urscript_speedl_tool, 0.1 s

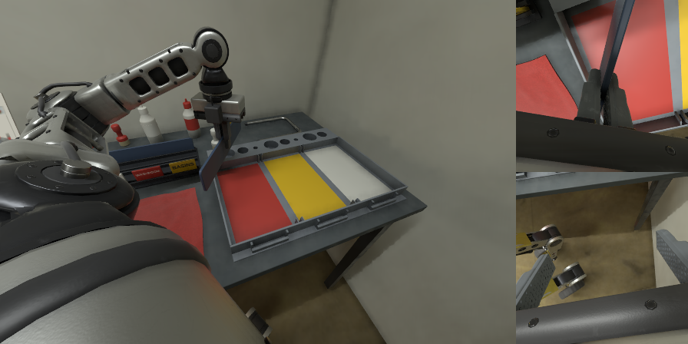R 354 181 53, -24 84 49, 89 0 45, 110. L -89 255 400, 0 100 0, 98 0 -20, 5. Base. Head 42 42. Camera 1227, 0 67 74, 100 0 0

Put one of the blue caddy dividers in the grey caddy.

speedl(in_tool([0.000, 0.000, 0.000, 0.00, 0.00, 0.00]), a=5) # right
rq_move(0) # right
speedl(in_tool([-0.011, 0.168, -0.020, 0.00, -0.04, -0.63]), a=5) # left
rq_move(253) # left
set_base([0.000, 0.000, 0.00])
set_head([0.00, 0.00])
